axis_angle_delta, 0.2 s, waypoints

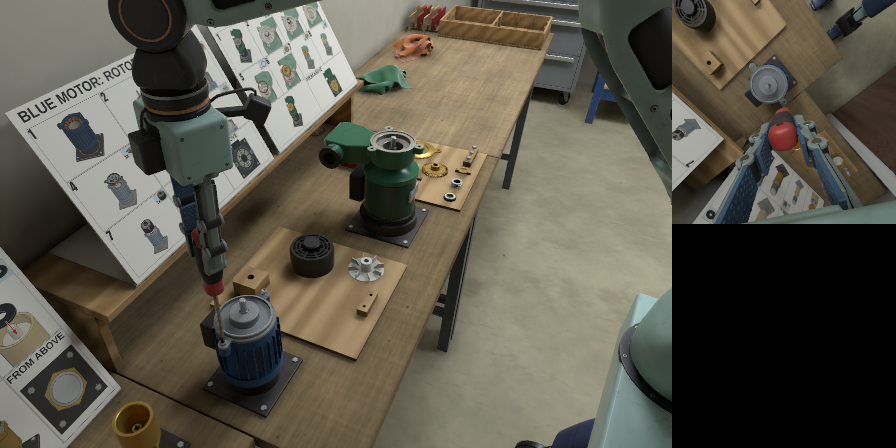R 563 205 311, 1 1 -100, -95 32 -1, 31. Camera 167 527 719, 43 -67 -61, -84 -54 -1

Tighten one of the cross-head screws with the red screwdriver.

position: 0.0 0.0 -0.4; rotation: -0.01 0.01 -1.00 30.0; gripper: 0.0
